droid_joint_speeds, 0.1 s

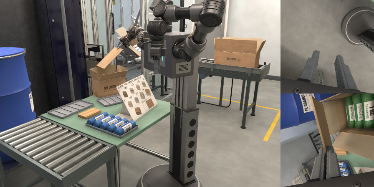R joints 69 116 -110 26 -37 94 -48, 20 -884 453, 80 6 -60, -60 -4 -80, 2. L joints 155 53 -126 132 -82 39 -65, 361 366 529, 0 0 -100, -70 -71 0, 30. Torso joints 884. Base. Camera 1013 1396 826, -45 -83 -32, -88 48 -2

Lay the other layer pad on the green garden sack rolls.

[0.04, -0.18, 0.08, 0.22, -0.53, -0.63, -0.45, 1.00, 0.02, 0.00, 0.00, -0.02, -0.02, 0.02, -0.03, 0.73, -0.009, 0.000, 0.000, 0.00]
